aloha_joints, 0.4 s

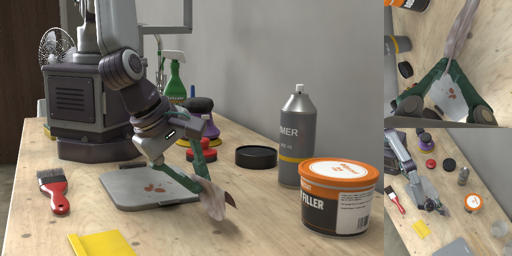R joints 48 67 84 46 48 -50, 385 -259 62, 32 45 -84, -49 -68 -55, 2. Camera 678 -862 299, -44 87 -22, 89 45 0
[0.845, 1.175, 1.459, 0.809, 0.834, -0.877, 0.02]

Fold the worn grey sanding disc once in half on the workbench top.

[0.963, 1.413, 1.209, 0.924, 1.112, -1.028, 0.04]
